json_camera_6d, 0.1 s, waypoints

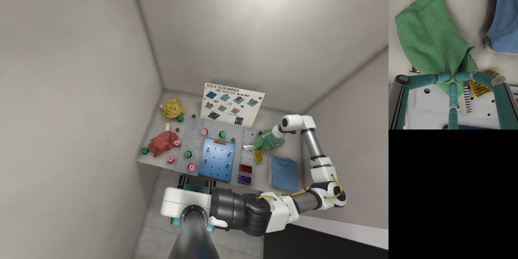R 518 79 1085, 1 40 91, -57 76 -33, 11, tips 0 -13 199, 9 6 199, -10 6 199. Base. Camera 1919, -1 -40 -92
{"arm": {"position": [0.518, 0.079, 1.085], "rotation": [0.824, 0.515, -0.236, -0.566, 0.756, -0.329], "gripper": 0.011, "thumb": [0.000, -0.013, 0.199], "index": [0.009, 0.006, 0.199], "middle": [-0.010, 0.006, 0.199]}, "base": [0.000, 0.000, 0.000]}

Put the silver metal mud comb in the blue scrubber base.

{"arm": {"position": [0.498, 0.080, 1.076], "rotation": [0.770, 0.583, -0.258, -0.638, 0.705, -0.311], "gripper": 0.010, "thumb": [0.000, -0.013, 0.199], "index": [0.010, 0.006, 0.199], "middle": [-0.010, 0.006, 0.199]}, "base": [0.001, 0.000, 0.000]}
